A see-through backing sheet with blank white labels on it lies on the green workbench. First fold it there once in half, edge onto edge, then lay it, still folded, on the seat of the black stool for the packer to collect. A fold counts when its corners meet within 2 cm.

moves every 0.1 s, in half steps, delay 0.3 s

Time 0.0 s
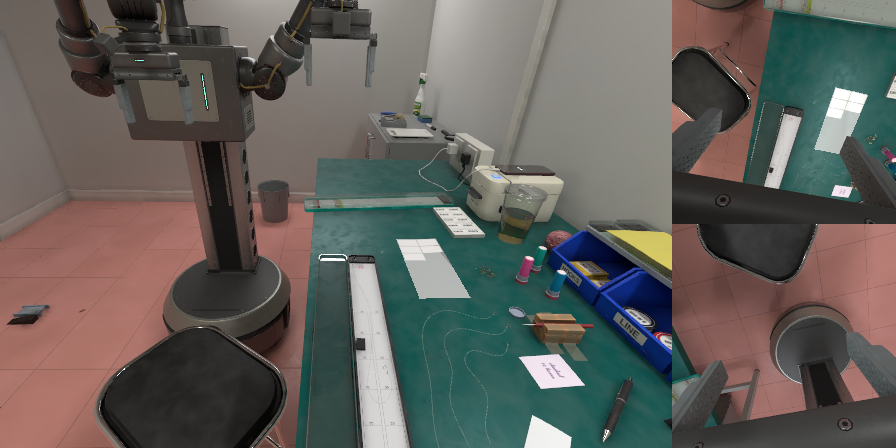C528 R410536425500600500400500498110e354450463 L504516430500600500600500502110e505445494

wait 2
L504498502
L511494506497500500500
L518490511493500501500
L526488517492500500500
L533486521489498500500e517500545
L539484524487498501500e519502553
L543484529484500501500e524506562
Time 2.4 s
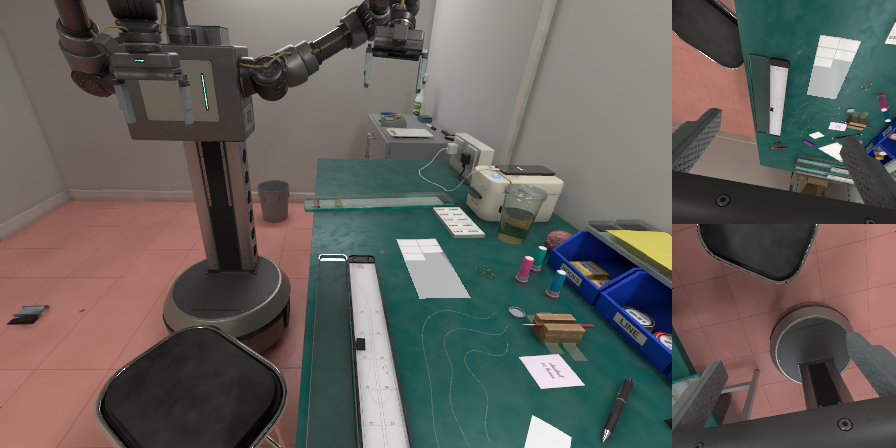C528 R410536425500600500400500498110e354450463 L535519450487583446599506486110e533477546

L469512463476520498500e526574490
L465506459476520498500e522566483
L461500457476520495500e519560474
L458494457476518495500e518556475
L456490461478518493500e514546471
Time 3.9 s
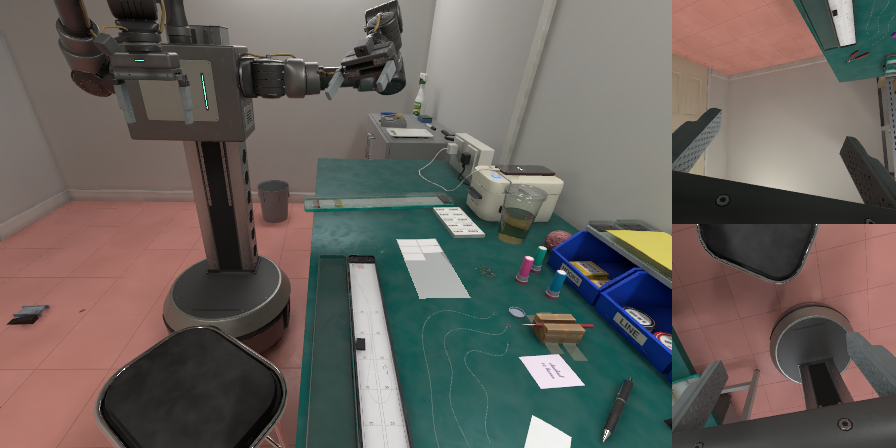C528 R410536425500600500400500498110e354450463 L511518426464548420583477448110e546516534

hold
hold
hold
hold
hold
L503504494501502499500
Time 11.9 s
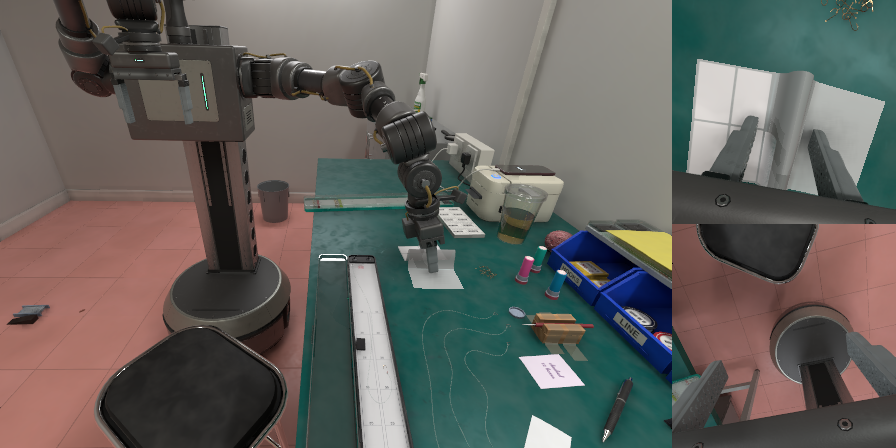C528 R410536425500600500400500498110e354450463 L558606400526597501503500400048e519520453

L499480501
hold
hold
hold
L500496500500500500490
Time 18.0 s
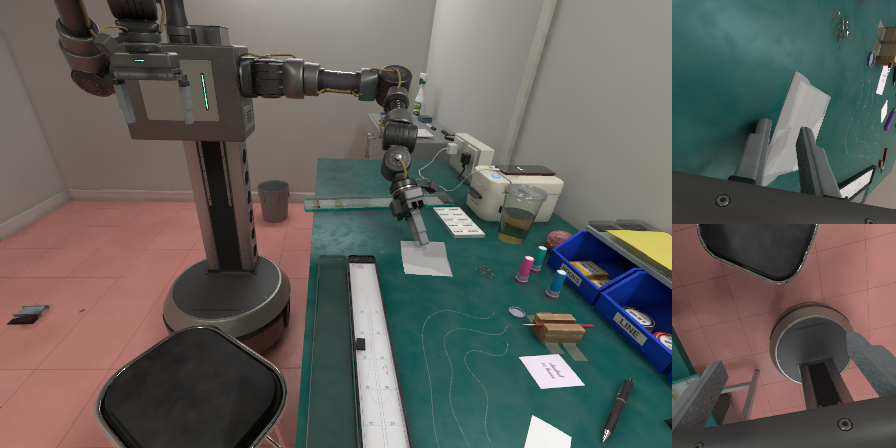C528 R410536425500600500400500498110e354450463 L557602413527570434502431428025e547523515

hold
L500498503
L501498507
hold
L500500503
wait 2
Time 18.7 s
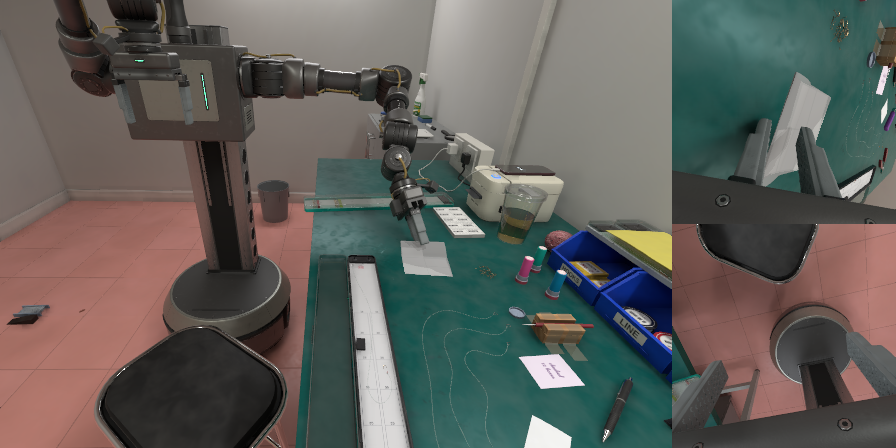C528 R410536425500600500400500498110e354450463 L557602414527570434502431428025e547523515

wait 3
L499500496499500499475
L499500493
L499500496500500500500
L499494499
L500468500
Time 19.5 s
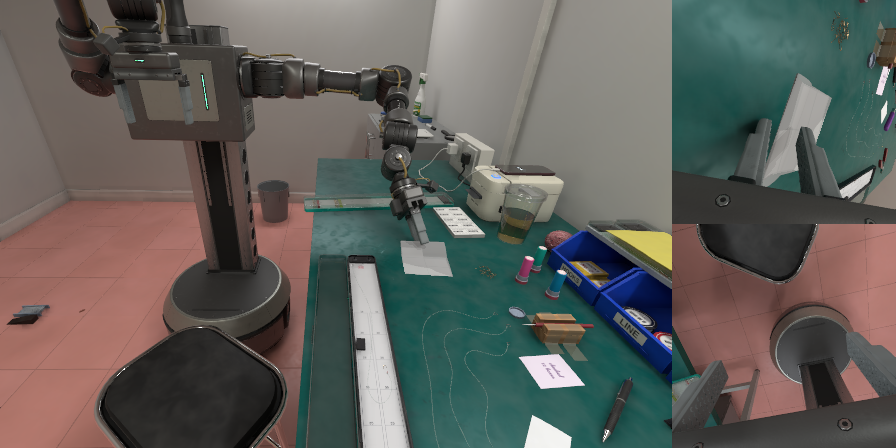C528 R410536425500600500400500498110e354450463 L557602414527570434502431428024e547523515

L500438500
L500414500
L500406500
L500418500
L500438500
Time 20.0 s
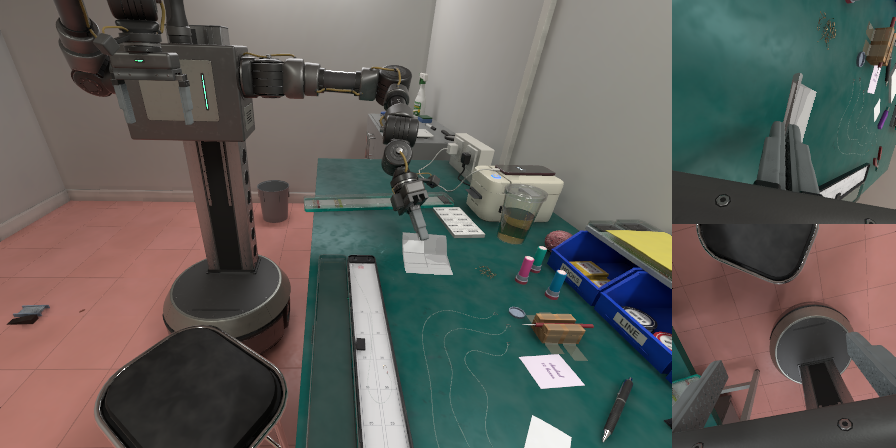C528 R410536425500600500400500498110e354450463 L557596413527570433502431428002e547523517

L500466500
hold
L499498499
hold
hold
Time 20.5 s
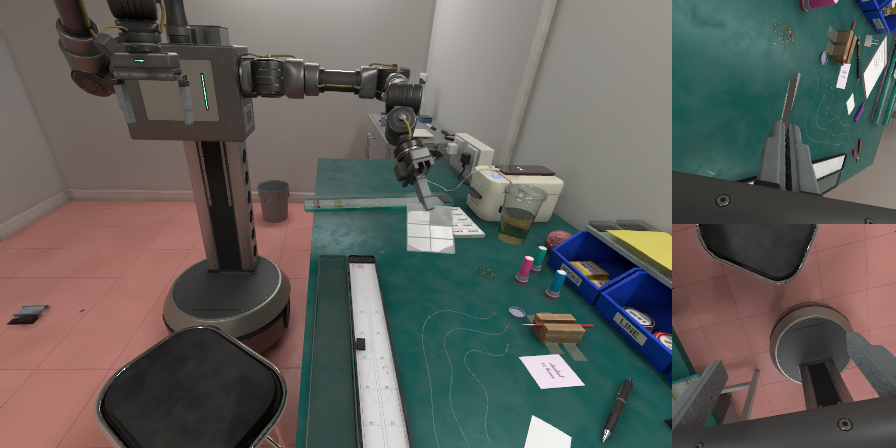C528 R410536425500600500400500498110e354450463 L557578413527570434502431428002e547521521

hold
hold
L468496486503506494500
L436490469506510489500
L413486455509514486500
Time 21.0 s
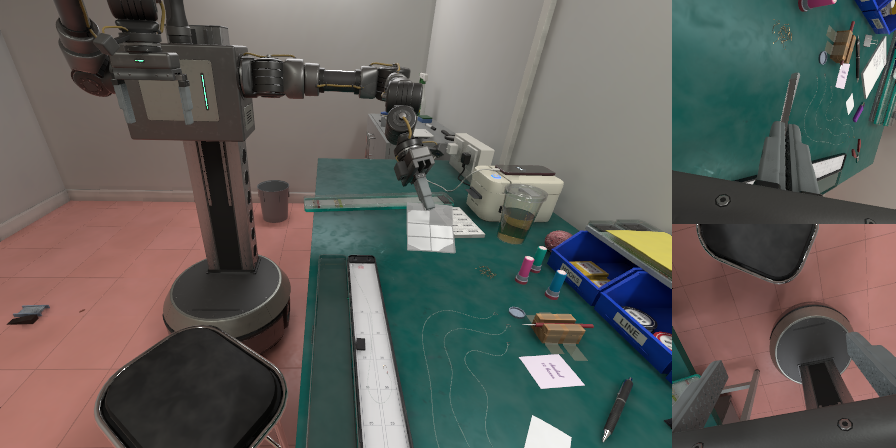C528 R410536425500600500400500498110e354450463 L557577413527570434502431428002e547521520

L403486451509516486500
Re500502500 L399486449511516485500e486470405
L400486451509516483500e477462396
L400482448509516483500
L399488449512518484500
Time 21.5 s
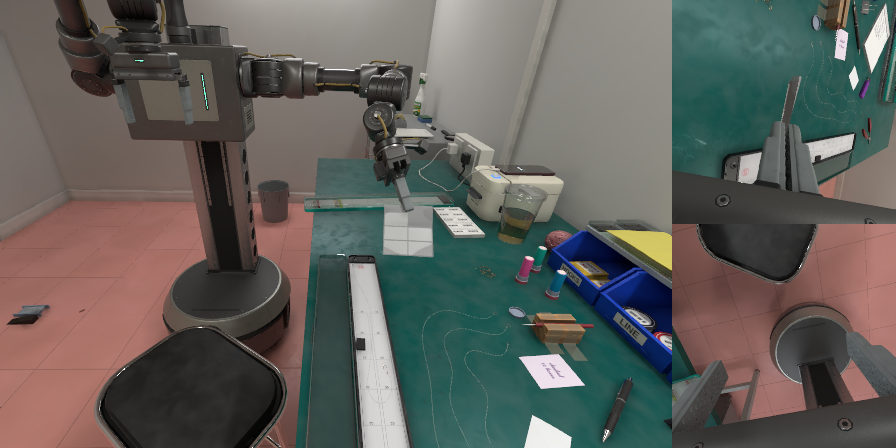C528 R410536425500600500400500498110e354450463 L541575405527571435489435425002e546519508

L399488449512518484500
L400492451511518482500
L399498449511520482500e430468388
L397502448512522481500e420464392
L397506448512522478500e408456397
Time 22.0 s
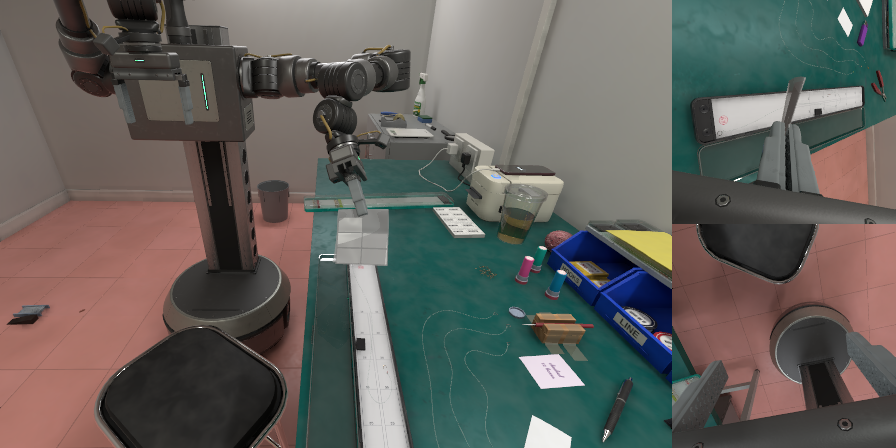C528 R410536425500600500400500498110e354450463 L515572392527573437468445423002e537510479

L400510448512522478500e402464405
L403510448514524477500e399478414
L402512449515524478500e396486422
L402512449514524479500e388478432
L402512449512524478500e381480438
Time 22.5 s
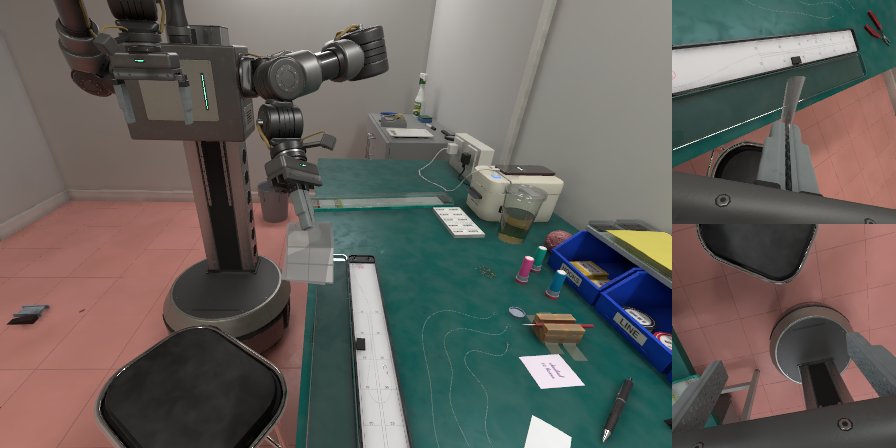C528 R410536425500600500400500498110e354450463 L488573378529574439445461426002e515500452

L406514451514524477500
L413522455514526477500
L428532463515526475500
L445542472515528475500
L460548480514528474500
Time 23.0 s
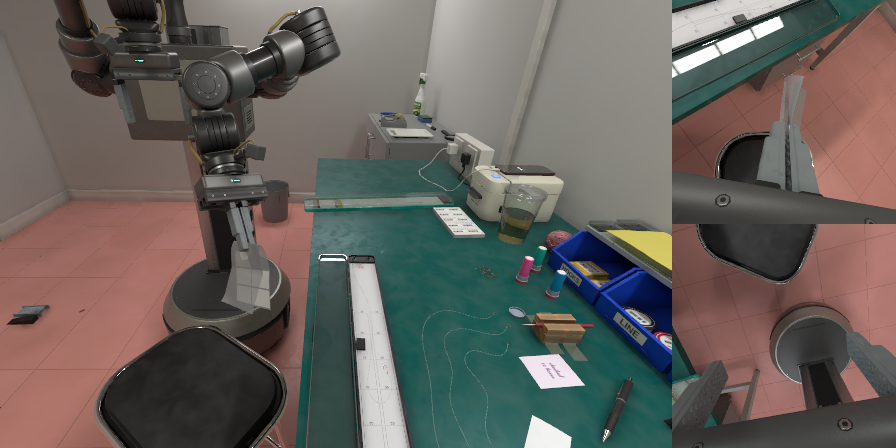C528 R410536425500600500400500498110e354450463 L463576365532575443424484437002e486497435

L471554486514528474500
L481556491514526477500
L489560497515526475500
L494564500515526475500
L494566500515526475500e475554493
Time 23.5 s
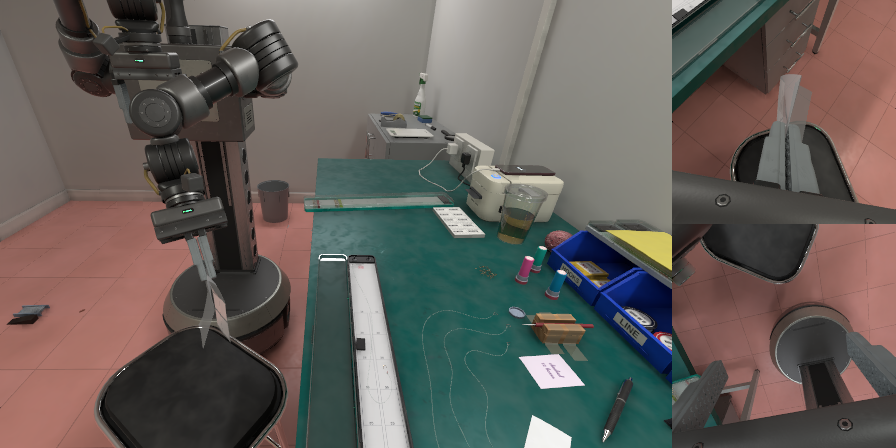C528 R410536425500600500400500498110e354450463 L449588358536575445410511457002e466504428

L496566501515526475500e483562496
L496566501515528475500e486562497
L497566500514528477500e487564501
L497564500514526477500e483564502
L496564501515526475500e480564505
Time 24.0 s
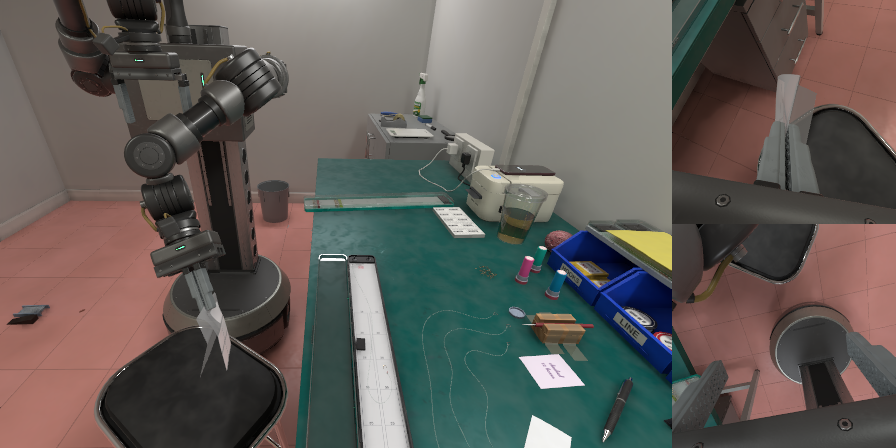C528 R410536425500600500400500498110e354449463 L447604358540574446408536482002e458517426

L496566501514528474500e473560506
L491570502514528474500e471566510
L486574505515526475500e467568514
L481576509514524479500e464570517
L474576513511522482500e455570519
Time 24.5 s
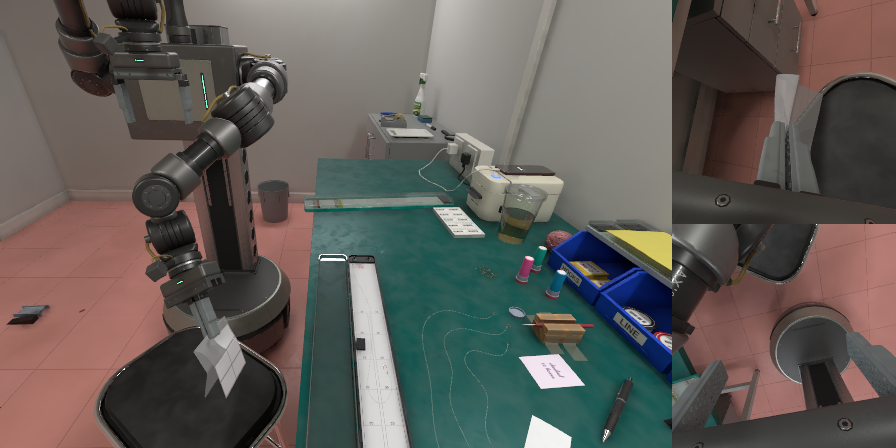C528 R410536425500600500400500498110e354450463 L447622358543572446418556510002e453533426

L470568514508516485500e458568525
L467562517506512489500e456562526
L465558521503506494500e455554528
L459554521500504497500e455552531
L457552524e455552533
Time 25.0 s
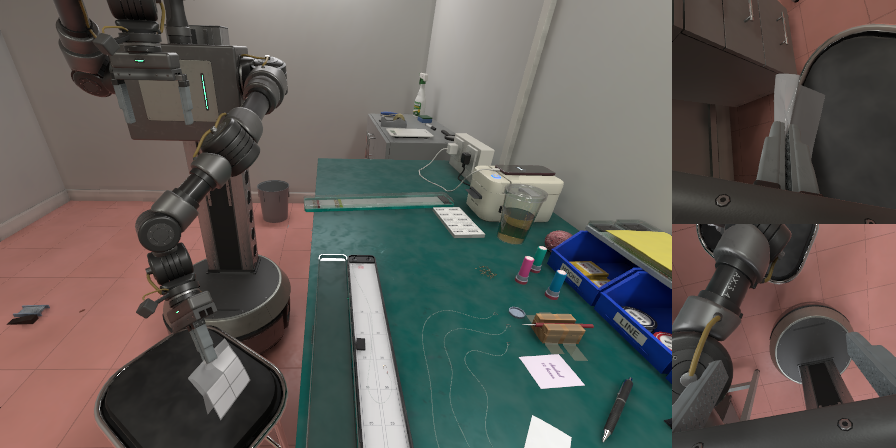C528 R410536425500600500400500498110e354450463 L441641360546570445434568532002e442552431

L455550525e453552538
L457548524e452550542
L455550522e443548550
L457548521e443546553
L464542520e453536546
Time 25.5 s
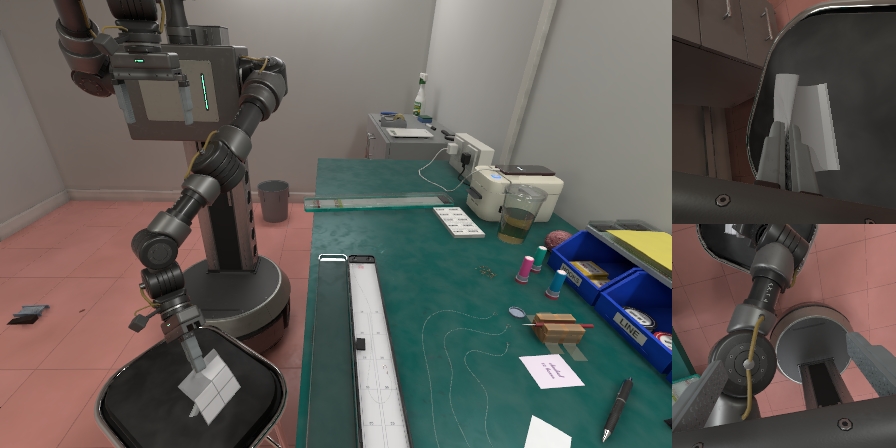C528 R410536425500600500400500498110e354450463 L431655366546569445437569535002e430566440

L481524512e476520527
Le493508510
hold
L500500500
hold
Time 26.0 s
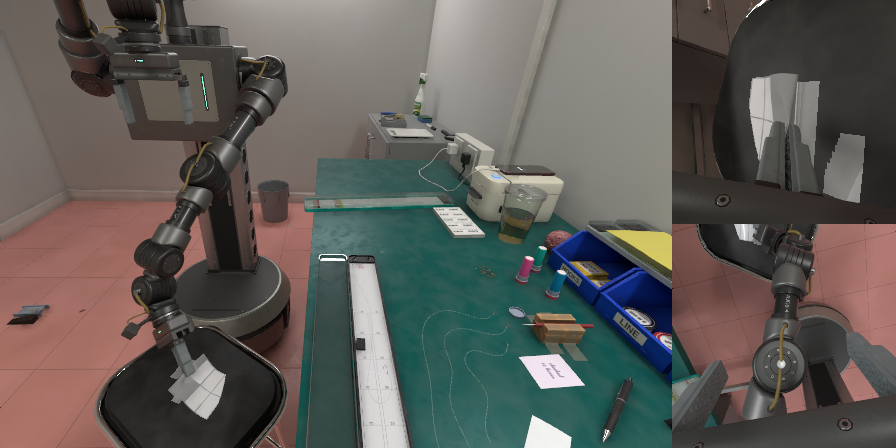C528 R410536425500600500400500498110e354450463 L422666371546569445437570535002e418576451

hold
hold
L502476496e534480469
L507450493e565458443
L519432494501500499500e575446437
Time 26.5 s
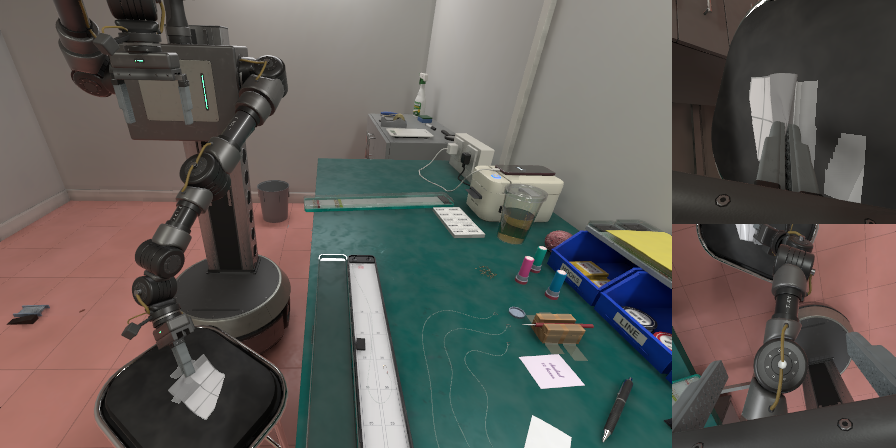C528 R410536425500600500400500498110e354450463 L422666371546569445437570535002e418576451

L519430494e564448449
L517426492
L516426494
L514428492
L514430492
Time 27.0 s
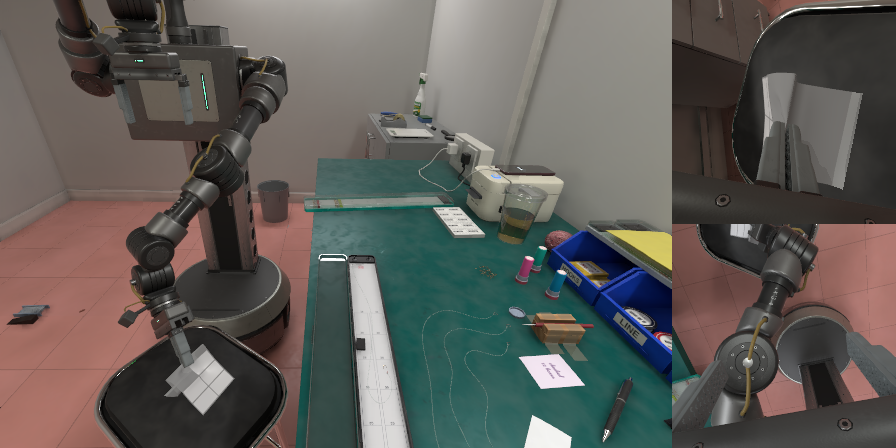C528 R410536425500600500400500498110e354450463 L424654370546569444437570535002e432566440

L514436492
L512448495
L507470496
L501488499
hold
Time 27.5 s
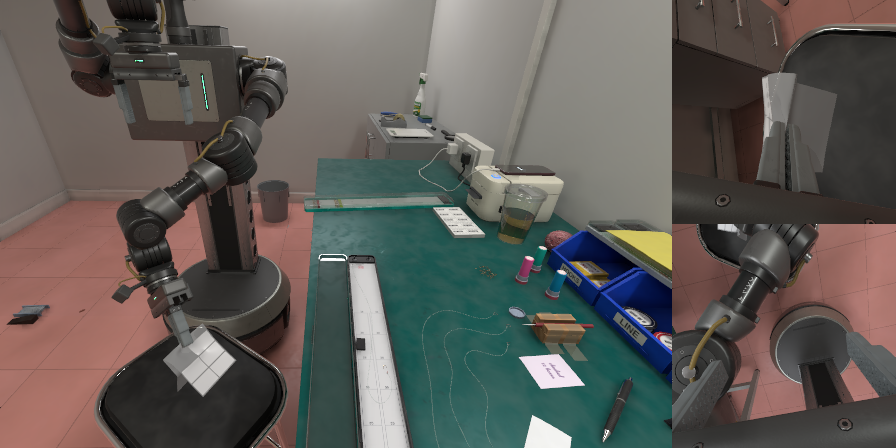C528 R410536425500600500400500498110e354450463 L427636368546569445437569535002e442556433

hold
hold
L504504496495504491500
L509510492488506484500
L512514489484510477500
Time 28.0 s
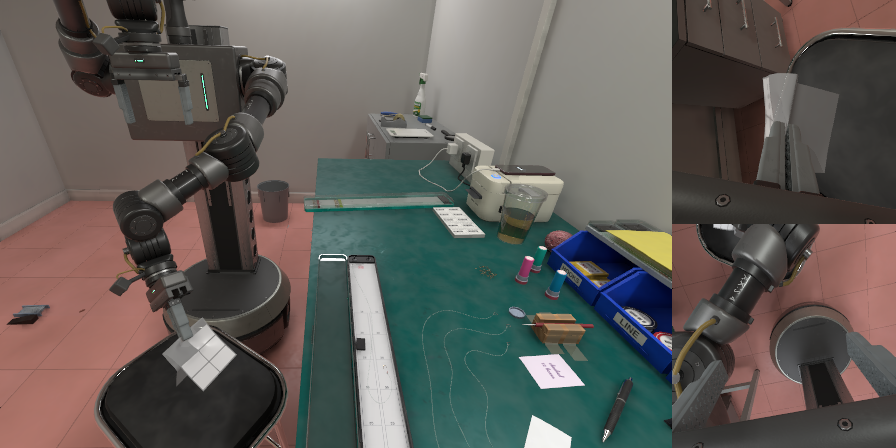C528 R410536425500600500400500498110e354450463 L428632367546569445437570535002e444553432

L515516486481512474500
L516516488480512472500
L515516489478512474500
L513516488479512471500
L513516488479514471500
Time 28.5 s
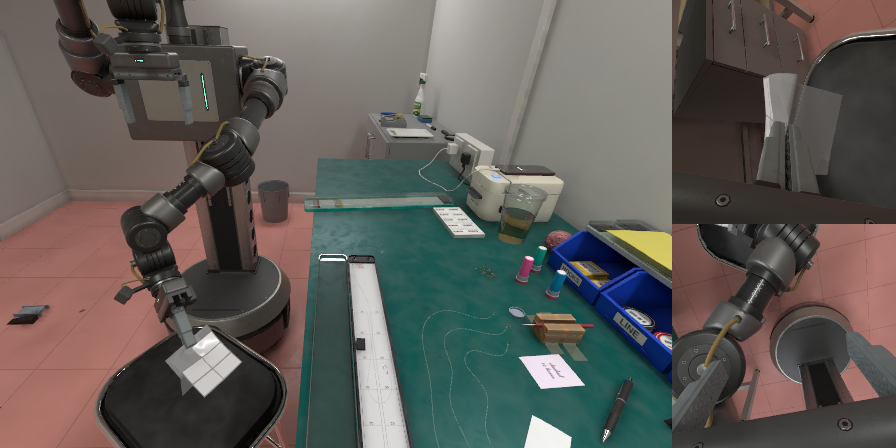C528 R410536425500600500400500498110e354450463 L431636365553554434453583530002e440558434

L513514488479514471500
L512516489480512472500e482550536
L506522495480512475500e483558543
L503526500483512478500e481562550
L493532507491510487500e481556547
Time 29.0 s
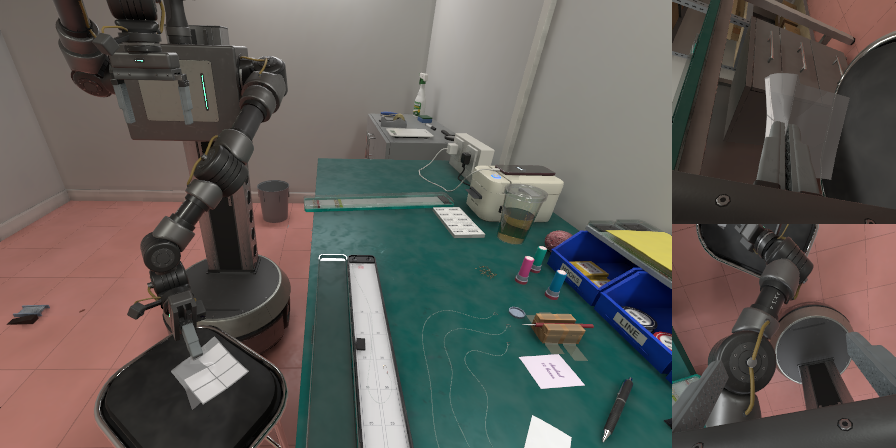C528 R410536425500600500400500498110e354450463 L435640361555526420479596516002e433567440

L484536512e484544542
L481536518501502501500e492532532
L478536520504502504500e492526527
L479536519505502506500e488522528
L482534519505500506500e482526536
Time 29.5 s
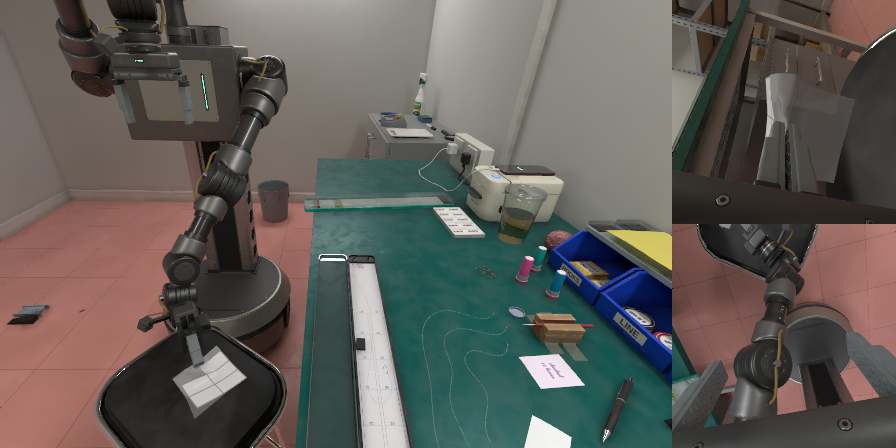C528 R410536425500600500400500498110e354450463 L434647362552511415491599508002e428581452

L490520512e486518526
L496508504501500501500e492508512
Le499502501
hold
hold
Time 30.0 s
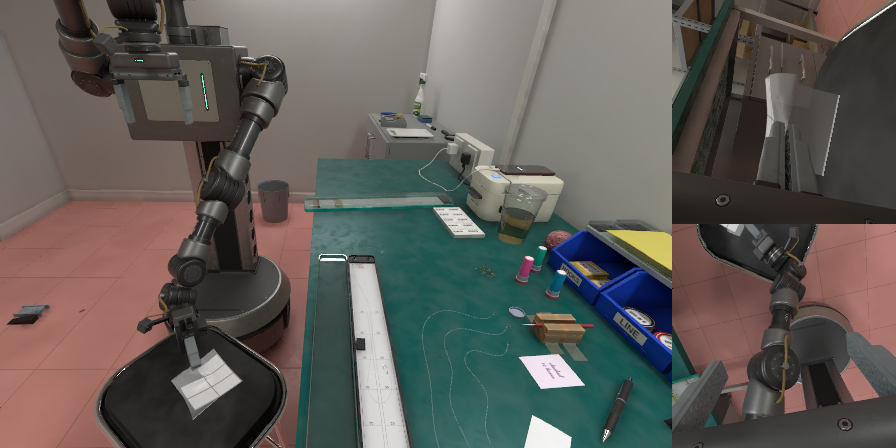C528 R410536425500600500400500498110e354450463 L430654367551516415488599512002e424587460

L499502501501500501500
L494510508507500507500
L485516516515500513500e556462443
L479520522522500521500e567460443
L474524524524500526500
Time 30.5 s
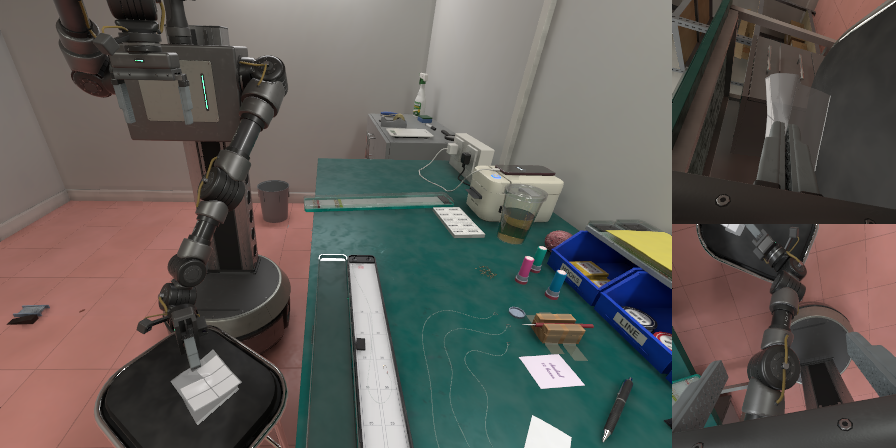C528 R410536425500600500400500498110e354450463 L429655367551518416486598513002e424588460

L474526524526500528500
L474526524529500528500
L474526524529500528500
L475528523527500529500
L476526522524500526500
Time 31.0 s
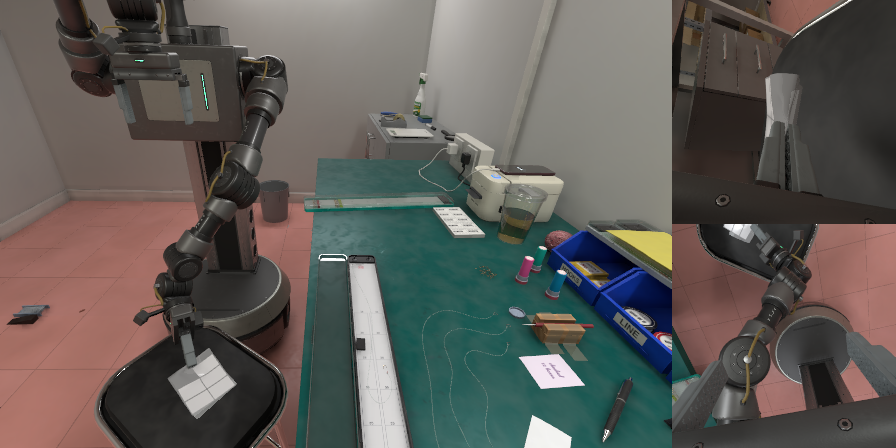C528 R410536425500600500400500498110e354450463 L423661373544544422468589531002e437580448

L482524519522500524500
L484518515516500518500
L491510508511500512500
L494504505
hold
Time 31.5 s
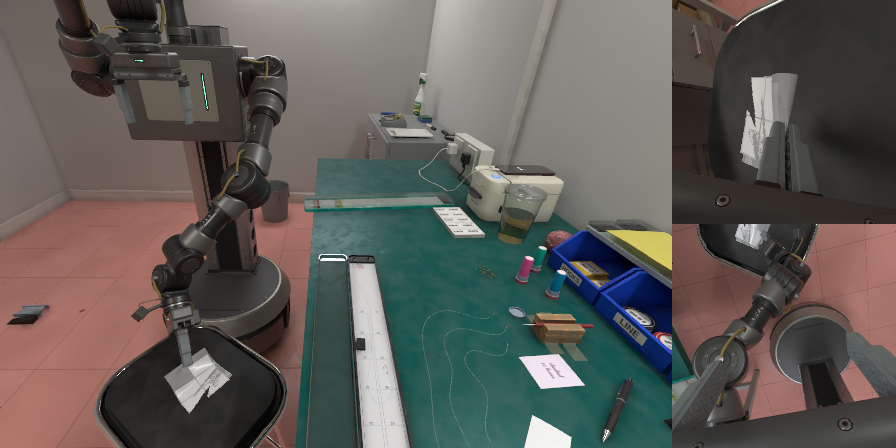C528 R410536425500600500400500498110e354450463 L418668378531568434449571549002e446578446

hold
hold
L500496500501500501532
L499492501
L485490514
L472488529
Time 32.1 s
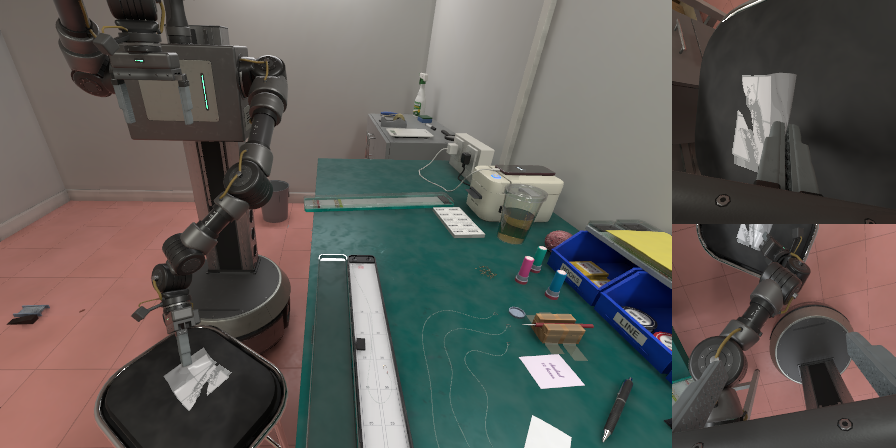C528 R410536425500600500400500498110e354450463 L416669379529571436447567551002e447578446

L466476534
L470460530
L474438524
L476418522
L482418516
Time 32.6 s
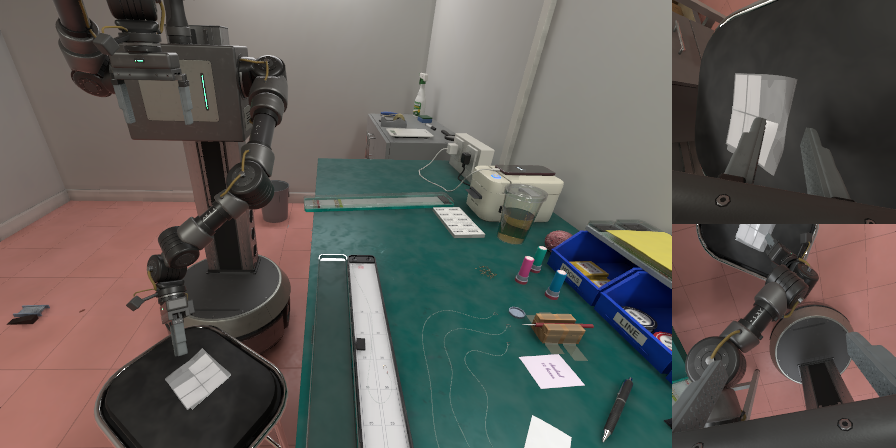C528 R410536425500600500400500498110e354450463 L411664385528572436446567552034e449578446

L488436511
L496464504
L500488500501500499500
L500500500
hold
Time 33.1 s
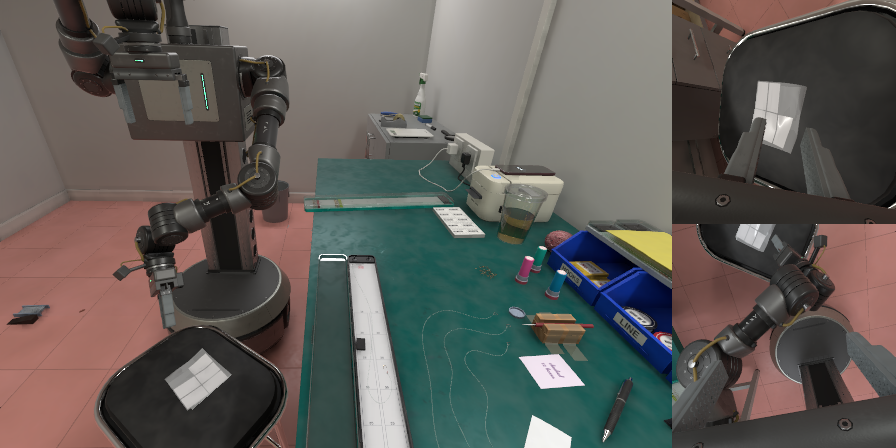C528 R410536425500600500400500498110e354450463 L406646389528572436446566552034e453579446

hold
hold
hold
hold
hold
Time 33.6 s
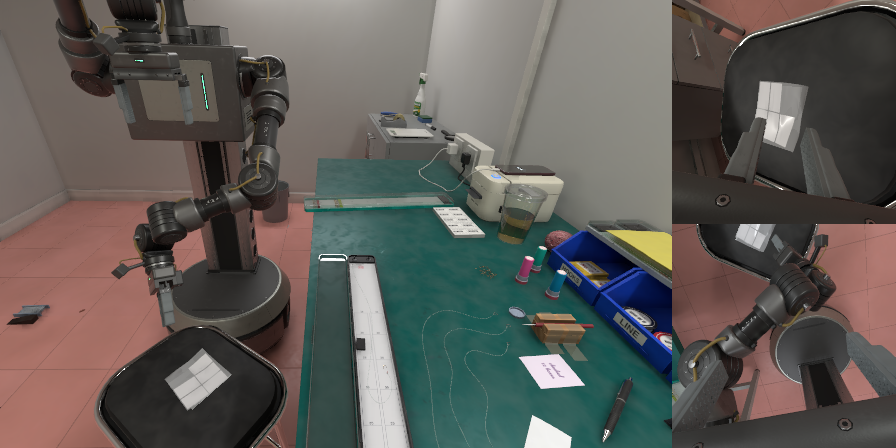C528 R410536425500600500400500498110e354450463 L406646389528572437447566552034e453580447

hold
hold
hold
hold
hold
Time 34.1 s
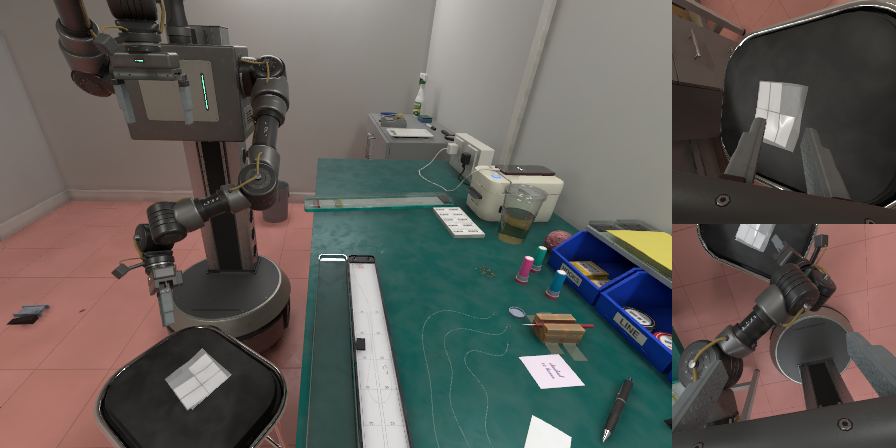C528 R410536425500600500400500498110e354450463 L406646389528572437447566552034e453580447

done
